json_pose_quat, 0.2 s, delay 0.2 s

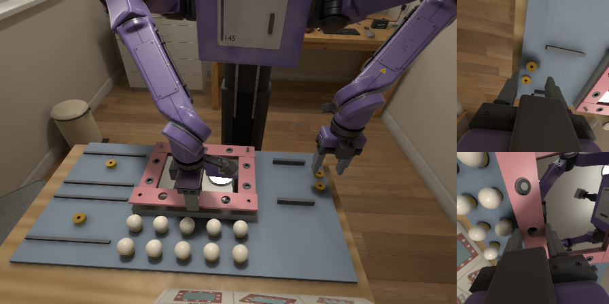R 574 -94 892, 0 0 -100, -100 -6 0, 47. L 461 242 926, 0 0 -100, 7 -100 0, 54. Base. Camera 920 18 1398, -71 -6 -70, -11 99 3
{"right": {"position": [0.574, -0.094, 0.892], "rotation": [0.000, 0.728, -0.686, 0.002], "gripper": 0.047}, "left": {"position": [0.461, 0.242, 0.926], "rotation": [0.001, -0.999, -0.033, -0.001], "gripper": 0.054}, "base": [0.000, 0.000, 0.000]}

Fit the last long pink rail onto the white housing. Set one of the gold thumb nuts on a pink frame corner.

{"right": {"position": [0.574, -0.094, 0.882], "gripper": 0.030}}
